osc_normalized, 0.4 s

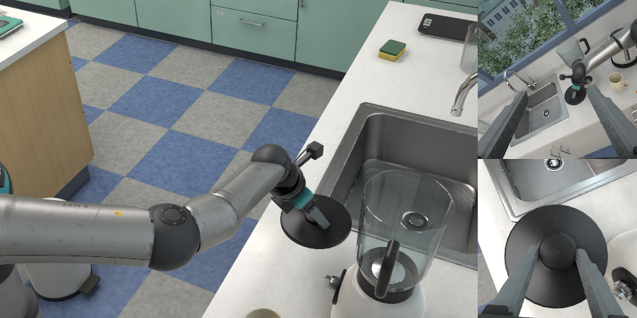R 624 -54 150, 50 13 -86, 24 -97 0, 50. L 311 156 623, 67 -60 -44, -74 -51 -44, 80. Camera 230 -711 942, 25 72 -65, 94 -34 -1

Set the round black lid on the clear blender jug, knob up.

[-0.005, 0.001, 0.048, 0.000, 0.000, 0.000, 0.00, 0.000, 0.001, 0.040, 0.000, 0.000, 0.000, -1.00]
